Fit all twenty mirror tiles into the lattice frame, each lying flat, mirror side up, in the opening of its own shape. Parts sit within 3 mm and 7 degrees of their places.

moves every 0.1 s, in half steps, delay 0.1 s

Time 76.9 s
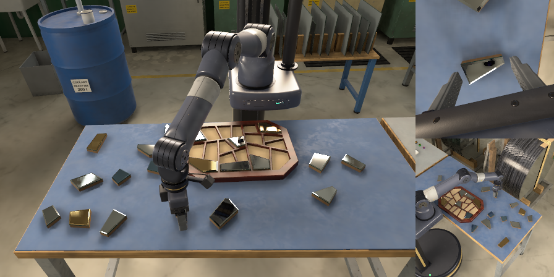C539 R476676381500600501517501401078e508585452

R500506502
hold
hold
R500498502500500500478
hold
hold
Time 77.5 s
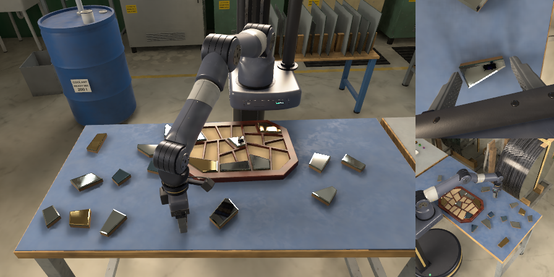C539 R476678381500600501517501401078e508586452

hold
hold
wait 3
R500486502
R502468504
R511440513500494500500
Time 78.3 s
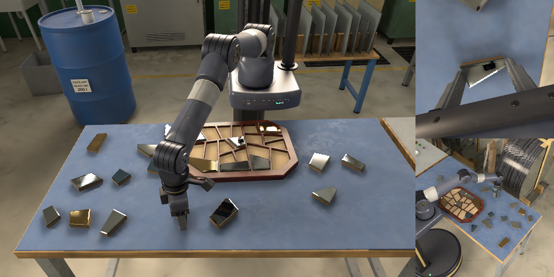C539 R475677381501600501517501401065e508586452

R523422527500488500500
R541432548500480500500
R557454565500472500500
R574476582500464500500
R585492592500460500500
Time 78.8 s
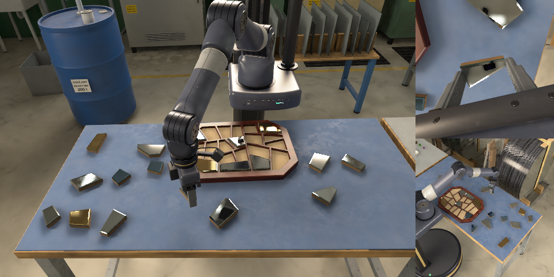C539 R484662390500600500532500405065e514563459

R587498596502458500500
R589500596502456500500
R591498595502456498500
R589496594502458498500
R587498596502458500500
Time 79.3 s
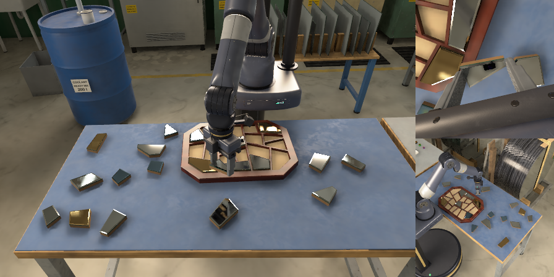C539 R508661415500600500567500425065e526542473

R585500596502458500500
R585502594500458498500
R585506592500458498500
R587510594502458500500
R585514594502458500500
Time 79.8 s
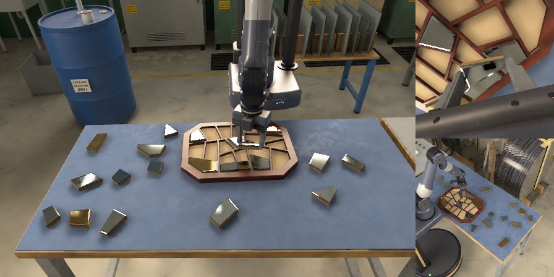C539 R532662441500600500591500458065e538531486

R576512584500462498500
R566510575500468498500
R549518554502476498500
R536528536502484500500
R521526521500490500500
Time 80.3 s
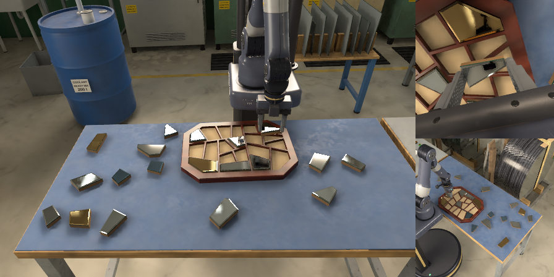C539 R551666462499600500599501490065e549528492

R511518513500494498500
hold
R500502502500500500500
hold
hold
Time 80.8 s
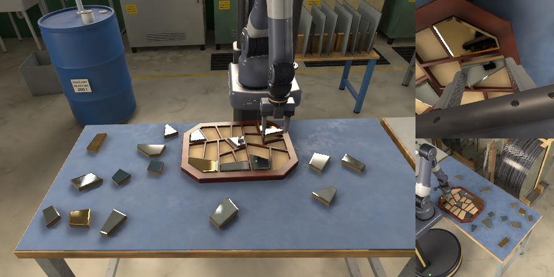C539 R555670466500600500600500495065e551530488

R498508500
R496516500
R496518500
R498518500
R500514498
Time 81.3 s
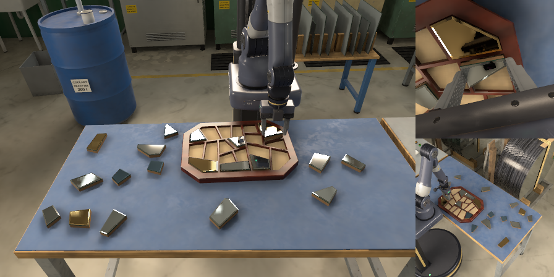C539 R554673466500600501600500495065e552532485

R500510500
R498504500
hold
hold
R500500500500500500514
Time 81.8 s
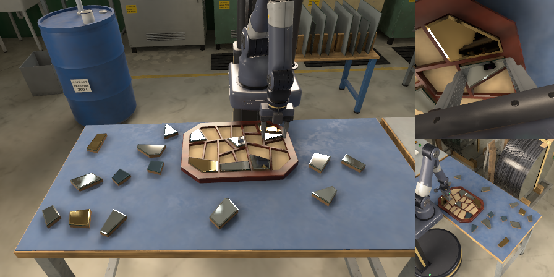C539 R554675465500600501600500495065e552534482

R500500500500500500507
hold
R498500502
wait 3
R500486500
R502470500500500500475
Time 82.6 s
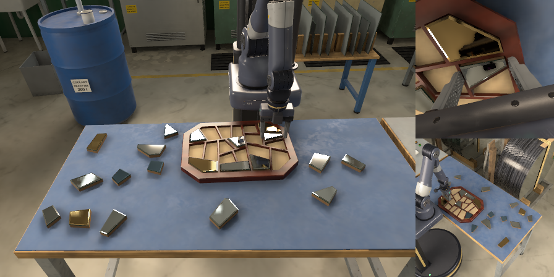C539 R554675465500600501600500495072e552534482

R514458493500494500500
R529454484500488500500
R553460473500482500500
R572470462500476500500
R590484451500470500500
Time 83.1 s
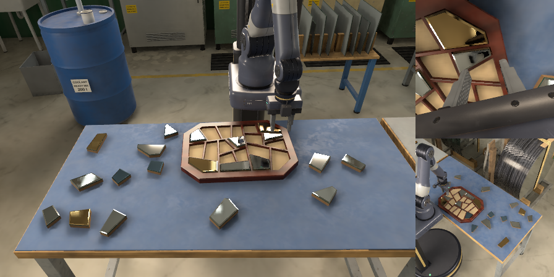C539 R561665462499600500600501503047e554528492

R601494441500464498500
R605500437500462498500
R605504435500462498500
R603506437500462498500
R603508437500462498500
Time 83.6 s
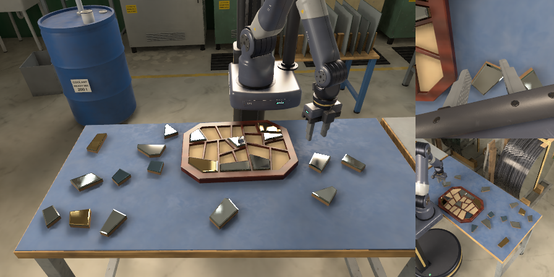C539 R589664446499600500593501536047e568534487

R595508443500466500500
R578506452500472500500
R558514465500478498500
R541524474500484498500
R523524485498490498500
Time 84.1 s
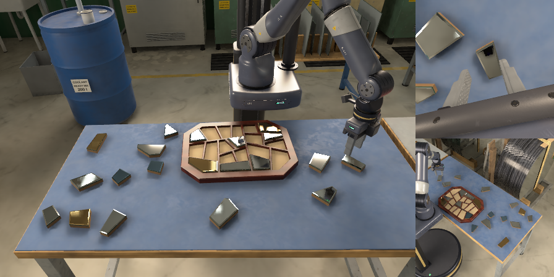C539 R612666431499600501579500561047e581545478

R512516491
R504506498
R500502500500500500500
hold
hold
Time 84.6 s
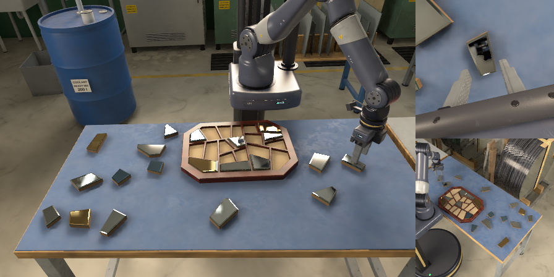C539 R616670429499600500576500565047e584549476

hold
hold
hold
R496498502
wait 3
R498510502
R500520504
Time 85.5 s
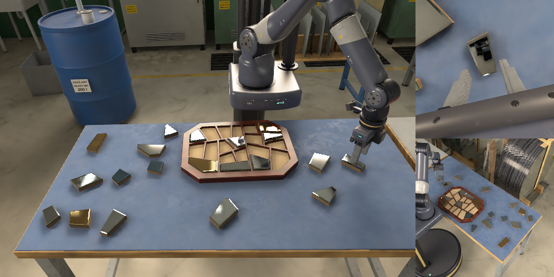C539 R616671429499600500576501565047e584549476

R500526504
R498524502
R496522500
R498514500
R498506502
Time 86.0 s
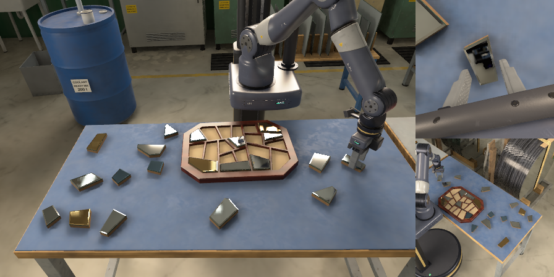C539 R616678429499600500576500565047e585553473

hold
hold
R498498500500500500478
hold
hold
hold
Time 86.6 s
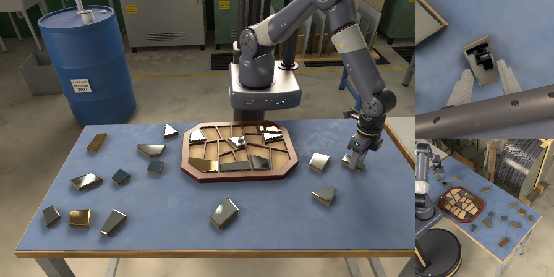C539 R616678429499600500576501565035e586553473

hold
hold
R498486502
R498470502
R490444503500508498500
R478426503500520500500
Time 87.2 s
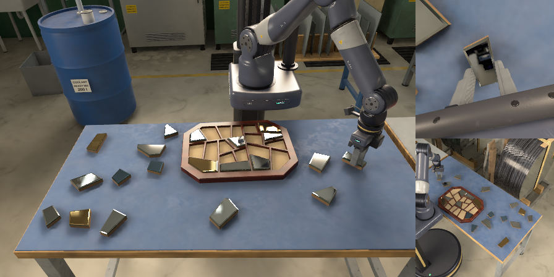C539 R616674429499600500577500564033e585551474

R464434504500534500500
R454454506500546500500
R444476507500556500500
R434492509500566500500
R431500512500570500500
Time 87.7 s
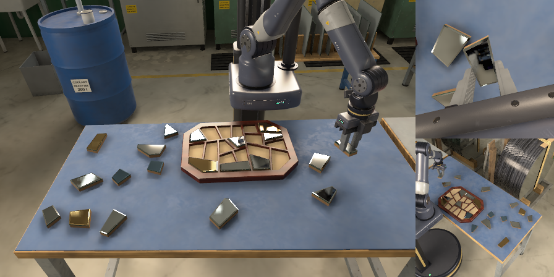C539 R604661430500600500596500528033e576541480

R429500514500572500500
R429498518500572500500
R429498520500570500500
R431498522500570502500
R433498523500570502500
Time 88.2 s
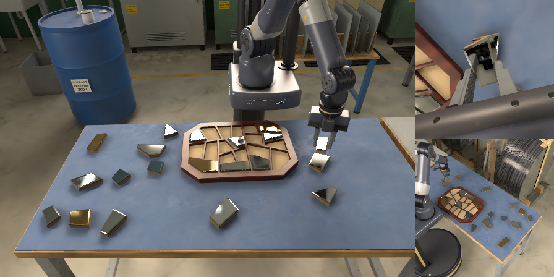C539 R585661434500600500592500461033e566536482

R433498527500572500500
R433498529500570500500
R435498529500570500500
R436498531500570500500
R436498535500572500500
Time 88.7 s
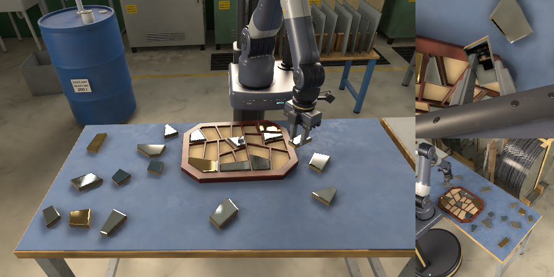C539 R567661442501600500547500412033e557532486

R438498537500572502500
R440498539500572502500
R440498541500570500500
R440500541500570500500
R442502543500570500500
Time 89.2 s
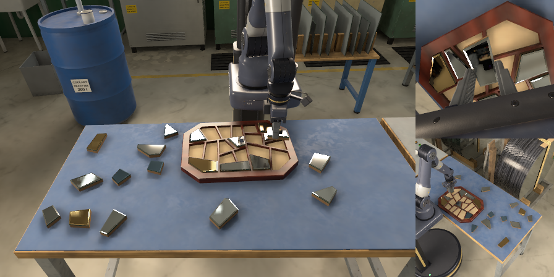C539 R550661452501600500481500402033e548528492

R446502543500570500500
R444504545500572502500
R446504547502570502500
R448504549500570500500
R453504551500570500500
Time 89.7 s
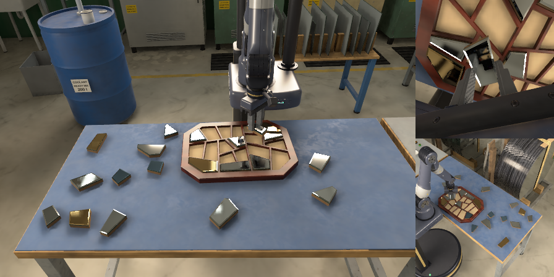C539 R535662465501600500423501436033e540525497

R455504550500570502500
R460504546500562502500
R466506542502552500500
R474518533502540500500
R483528523500528502500
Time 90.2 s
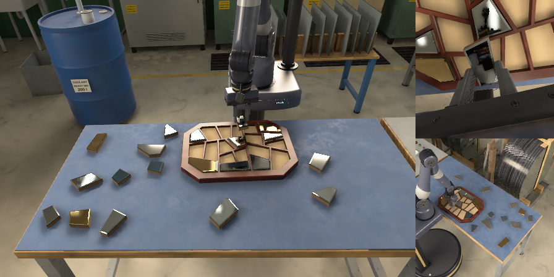C539 R524664477501600500401501489033e534524501

R491528514500518502500
R494520508500510500500
hold
R498502502
hold
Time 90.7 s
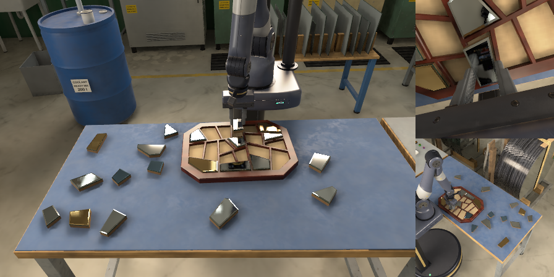C539 R523669480500600500400500501033e529528495

hold
hold
hold
R502500498
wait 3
R498508500
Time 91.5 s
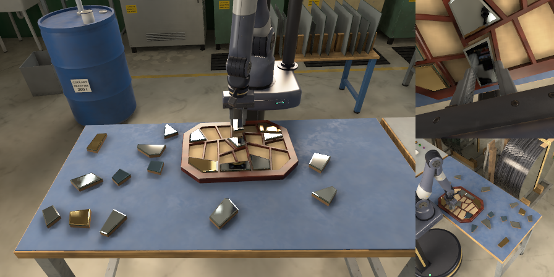C539 R523670480500600500400500501033e529528495

R496518500500502500500
R498522498
R500520500
R500516500
R500510502
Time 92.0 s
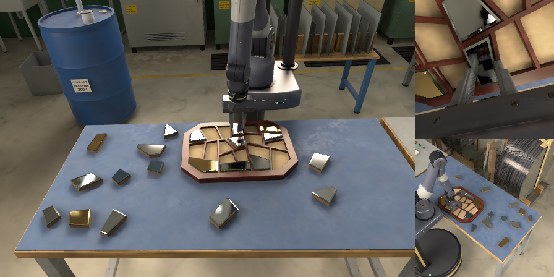C539 R522674480500600500400500501033e526531489

R500504500
hold
hold
R500500500
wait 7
R500500500500500500514
R500500500500500500507
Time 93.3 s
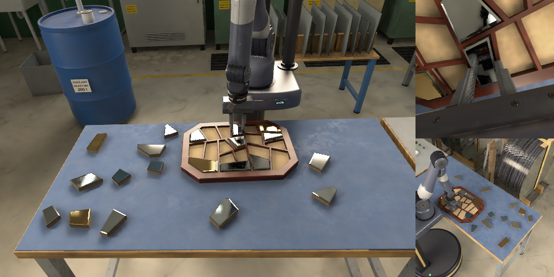C539 R522675480500600500400500502033e526532487

hold
hold
hold
hold
R498488502
R496476502500498500540
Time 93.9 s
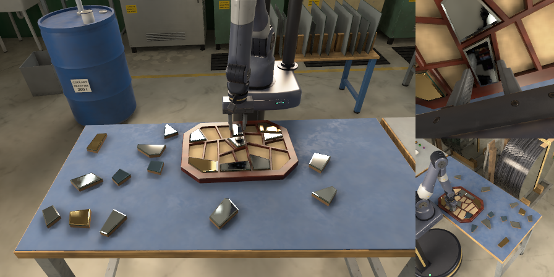C539 R522675480500600500400500502040e526532487

R488464501500492500500
R480458499500482500500
R466460496500470500500
R452470494500458500500
R436486495500448500500
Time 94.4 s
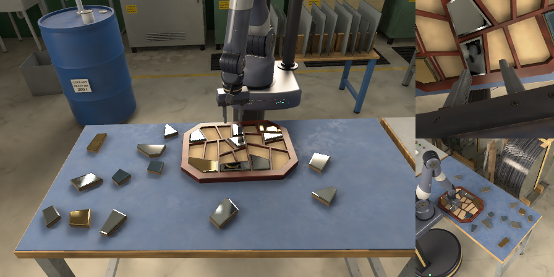C539 R516665479500600500401500484050e528526500

R426498496500440500500
R424500496500436500500
R424500498500434500500
R428500500500434502500
R428498502500434502500
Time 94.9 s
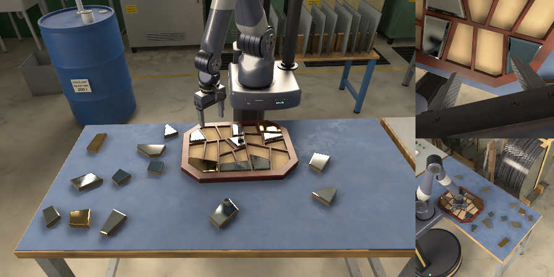C539 R496664478501600500427501432080e519527502

R426498508500434502500
R425502512500434502500
R427504514500436500500
R425504514500436500500
R425506516500434502500
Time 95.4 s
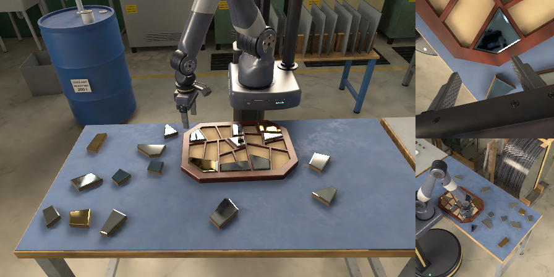C539 R476665480501600500480500402080e508531504

R429506516500436502500
R437506515500442502500
R447508515502450500500
R461514512502462500500
R470522510500474502500
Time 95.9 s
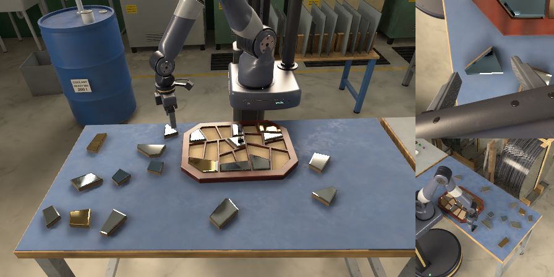C539 R458667484501600501533500406080e498536506

R482520505500484502500
R492516502500492500500
R496506502500496500500
hold
hold
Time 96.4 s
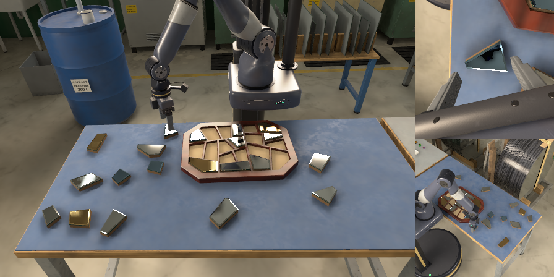C539 R455671486501600501544500410080e493539505

R502500500
hold
hold
hold
R502500500
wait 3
R502510500
R504522500
R504526500
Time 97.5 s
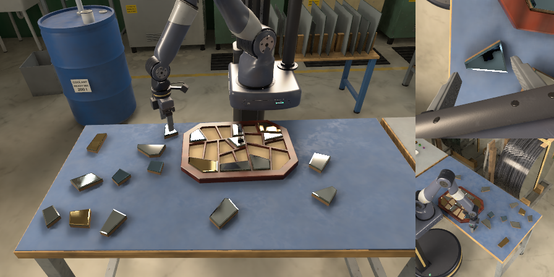C539 R455672485500600501543500410080e492540505

R502526500
R500520502
R500514502
hold
R500502500
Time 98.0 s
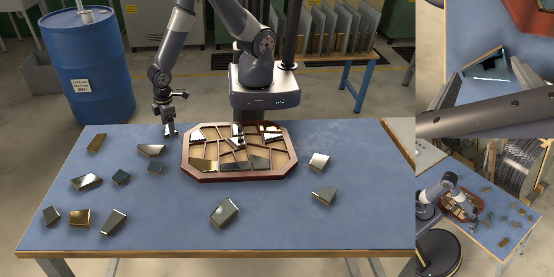C539 R455678486501600501543500410080e489544503

R500500500500500500479
hold
hold
hold
hold
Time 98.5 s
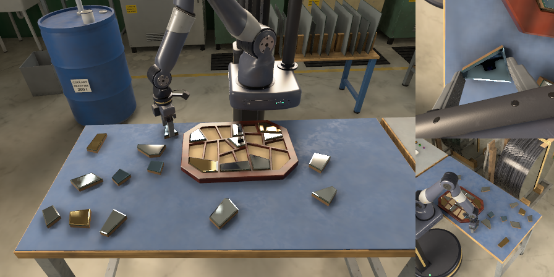C539 R455679485501600501543500410068e488544503

hold
R502486502
R506468500
R518444495500496500500
R534428490500488500500
R559434483500480500500
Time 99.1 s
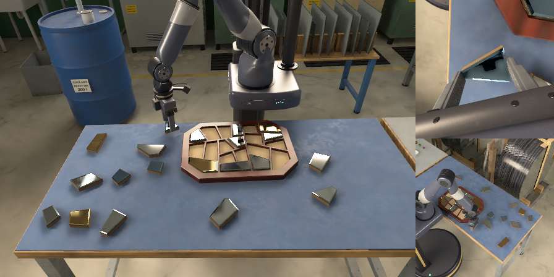C539 R458670485500600501546500411068e493539504

R581454476500474500500
R603476469500466500500
R620492464500460500500
R626498461500458498500
R622502464498460498500
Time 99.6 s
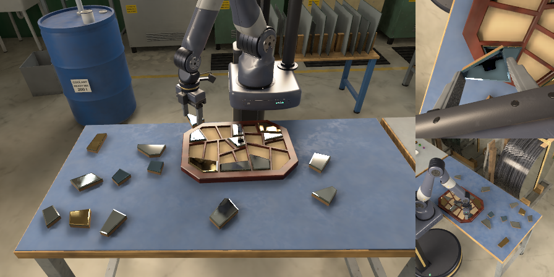C539 R484661477499600501570502429068e513529504

R624502464498460498500
R626500463500458498500
R626502461500458498500
R626506461500460498500
R626512461500458498500
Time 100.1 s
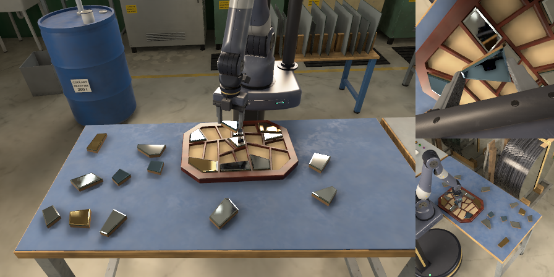C539 R518662466499600501592502461068e530526499

R624514464498458498500
R610510466498464496500
R595508471500470496500
R573518476500476498500
R553528483500482498500
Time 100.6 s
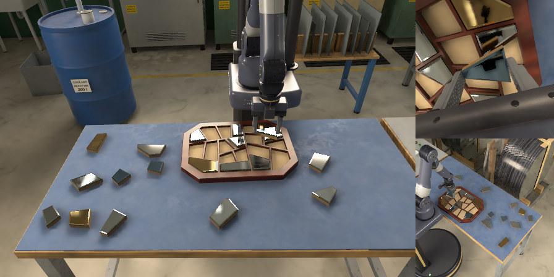C539 R548665457499600500600501494068e546528491

R531528488500490498500
R518520493500496498500
R506510498
hold
hold
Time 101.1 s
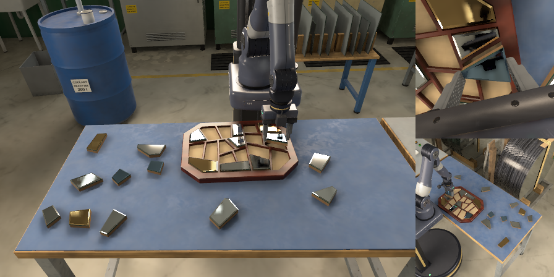C539 R554670455500600500600500501068e551532484

hold
hold
hold
R498498500
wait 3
R498508502500498500500
R500516502
R500520502
R500518502
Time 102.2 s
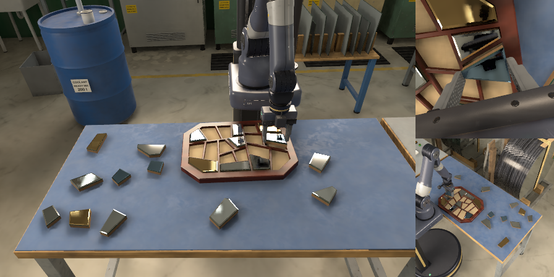C539 R554672455500600501600500502068e551533482

R500514502
R500508502
R498504502
hold
hold
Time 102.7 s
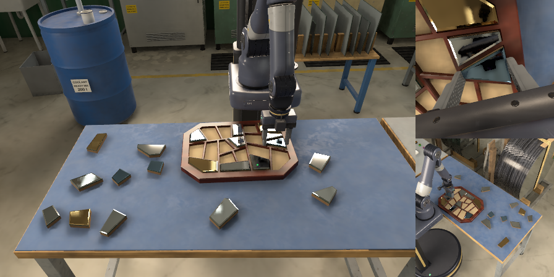C539 R554676456500600500600500502068e551535479

R498500502500500500514
R498500502500500500507
hold
R500500500
hold
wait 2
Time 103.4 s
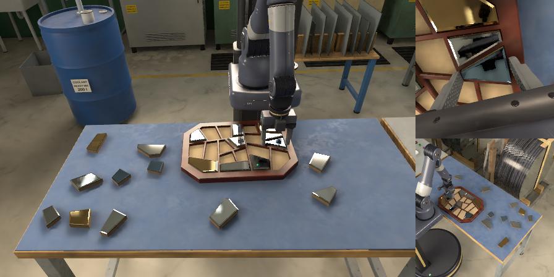C539 R554676456500600500600500502075e551536479

R498486500
R500472500500500500485
R512464493500506500500
R525462483500514500500
R542466470500524500500
R558472459500534500500
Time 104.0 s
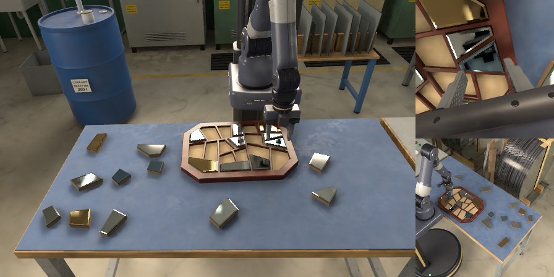C539 R557669453500600500600500497060e552531485

R573484446500542500500
R583496440500546500500
R579508442500544500500
R568516450500540498500
R550520463500530498500
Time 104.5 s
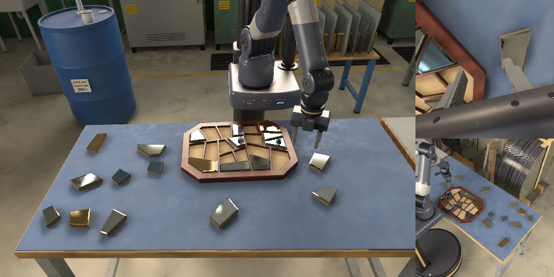C539 R577666439499600501591501460060e562535482

R537520472498520498500
R521516483498512498500
R510512491500508500500
R502506498500504500500
hold
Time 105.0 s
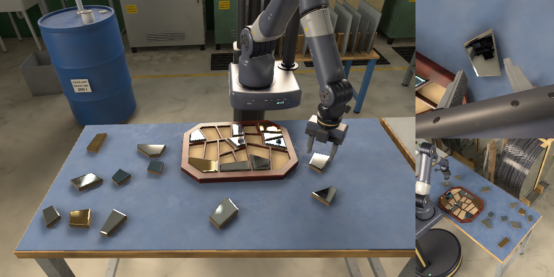C539 R586671432500600501582501443060e568542476

hold
hold
hold
R498508500
R498520500
R496526500
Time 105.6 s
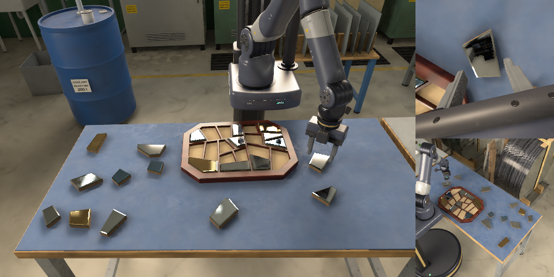C539 R586672432500600501582501443060e568542475

R496524502
R498518502
R500514502
hold
hold
